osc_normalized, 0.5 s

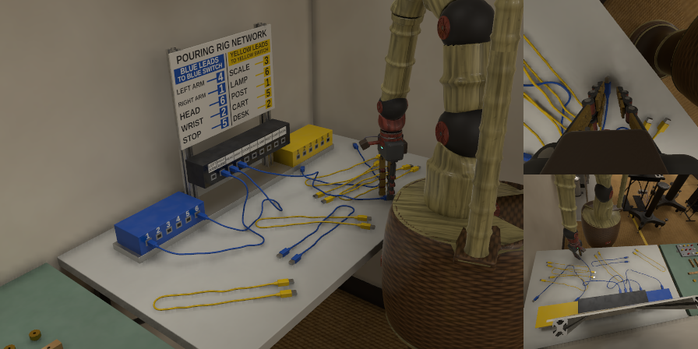R 263 -303 35, 0 0 -100, -54 84 1, 24. Base. Camera -66 1212 864, 40 -80 -44, -90 -42 -6

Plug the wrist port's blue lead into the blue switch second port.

[0.022, -0.031, -0.052, 0.000, 0.000, 0.000, 0.63, 0.000, 0.000, 0.000]
